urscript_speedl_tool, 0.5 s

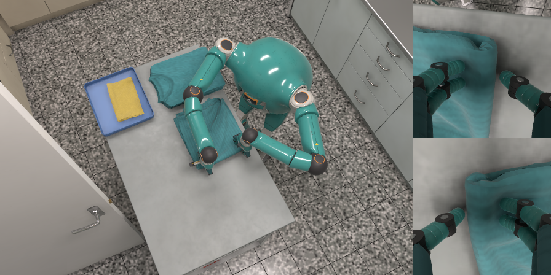R -21 1766 639, -8 98 19, -36 -21 91, 41, tips 0 -30 145, 12 29 147, -12 29 146. L 153 1767 724, -10 98 18, 45 21 -87, 41, tips 0 30 145, 12 -28 146, -12 -28 146. Base. Camera 1794, -1 92 40, 100 1 0

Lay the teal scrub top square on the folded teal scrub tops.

speedl(in_tool([0.001, 0.000, 0.012, 0.00, 0.00, 0.00]), a=5) # right
rq_move(171) # right
set_thumb([0.000, 0.000, 0.000]) # right
set_index([0.000, 0.000, 0.000]) # right
set_middle([0.000, 0.000, 0.000]) # right
speedl(in_tool([-0.001, 0.000, 0.011, 0.00, 0.00, 0.00]), a=5) # left
rq_move(170) # left
set_thumb([0.000, 0.000, 0.000]) # left
set_index([0.000, 0.000, 0.000]) # left
set_middle([0.000, 0.000, 0.000]) # left
set_base([0.000, 0.000, 0.000])
